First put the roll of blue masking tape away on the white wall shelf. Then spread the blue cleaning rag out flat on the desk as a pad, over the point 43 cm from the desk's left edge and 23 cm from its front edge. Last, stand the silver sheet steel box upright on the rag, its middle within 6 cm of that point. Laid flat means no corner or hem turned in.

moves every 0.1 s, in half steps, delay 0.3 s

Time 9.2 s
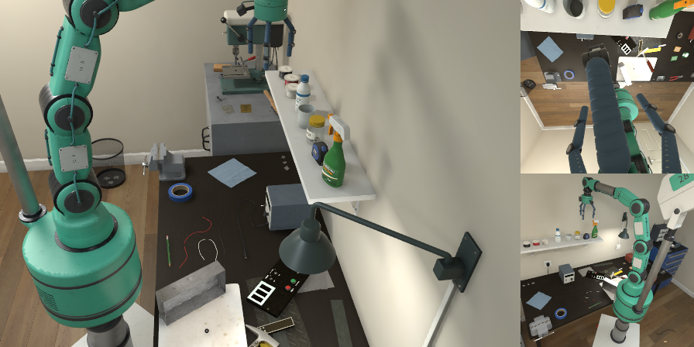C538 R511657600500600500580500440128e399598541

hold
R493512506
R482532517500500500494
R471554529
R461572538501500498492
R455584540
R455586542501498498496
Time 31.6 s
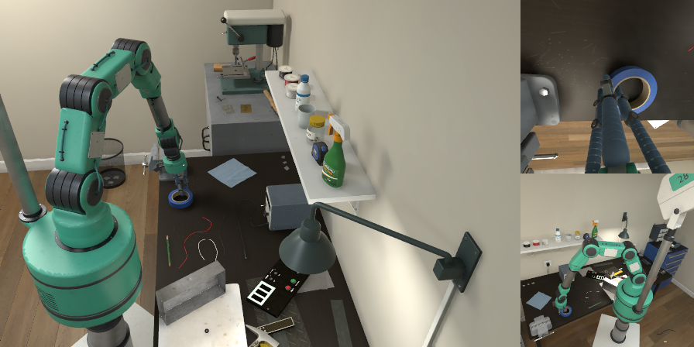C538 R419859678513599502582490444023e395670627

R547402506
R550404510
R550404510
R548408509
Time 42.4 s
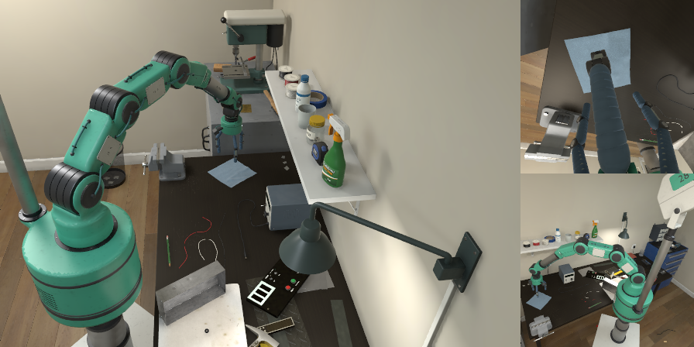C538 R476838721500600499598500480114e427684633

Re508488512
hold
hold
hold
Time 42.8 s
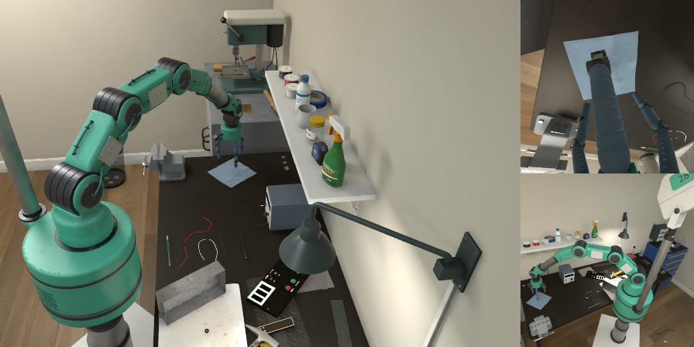C538 R476845722500600500598500482114e427691635

hold
R500520500
R500542500
R502562501
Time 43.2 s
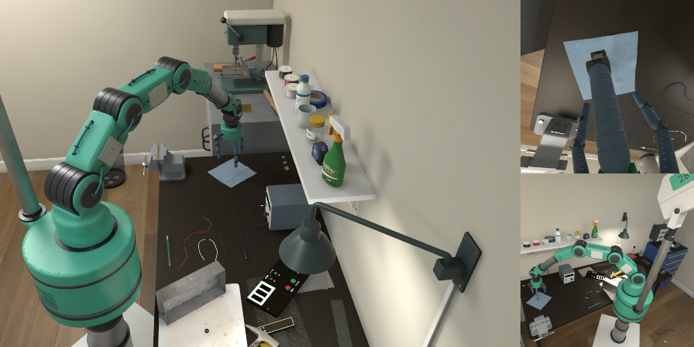C538 R476845722500600500598500482114e428690635

R502566501
R500562500
R500550500
R500536500
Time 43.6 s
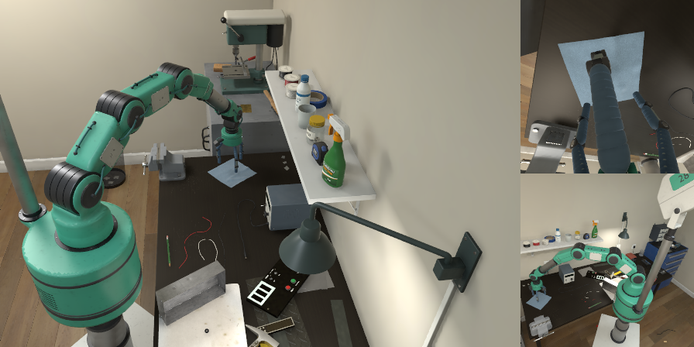C538 R476855722500600500598500482114e429696637

R499526497
R483512489500496500500
R467502476500492500500
R451504462500486500497
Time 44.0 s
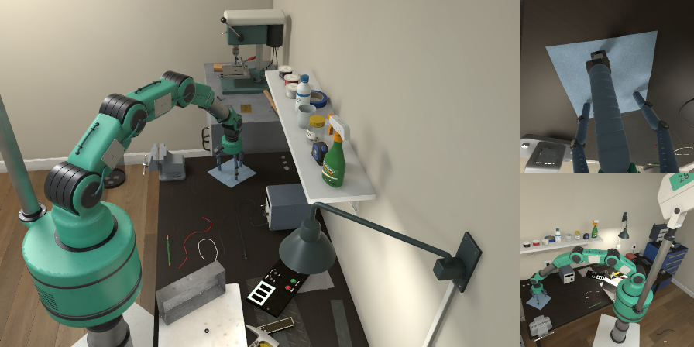C538 R476865722500600500598500482114e430706639

R442502452500482500509
R436502441500480500500
R435504432499478502500
R439504421499478502500
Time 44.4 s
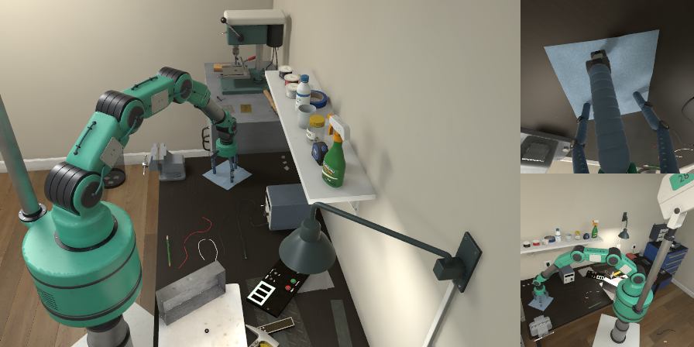C538 R468866716500600500599500489115e427701638

R446504415497476501500
R455504410497476501500
R464504409499476502500
R472502404499476502500
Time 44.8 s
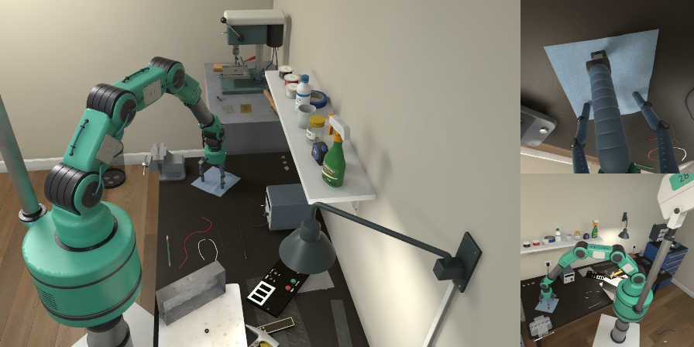C538 R455866701500600501600500506114e422690634

R480504401498478499500
R492504404498478499500
R498504406499480502500
R500502416499482502500
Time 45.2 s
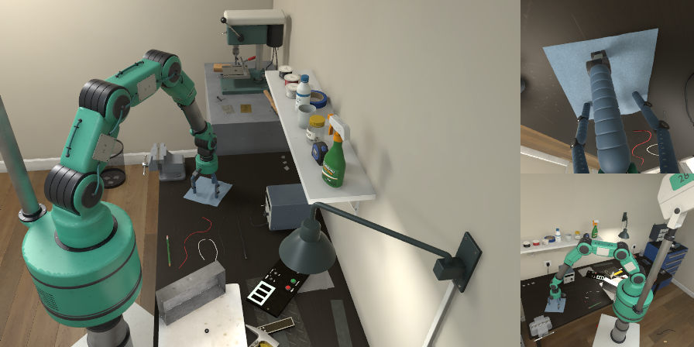C538 R448866682500600501597500524114e420681628

R501504429498484499500
R502504449498488499500
R503502462498492499500
R503502477
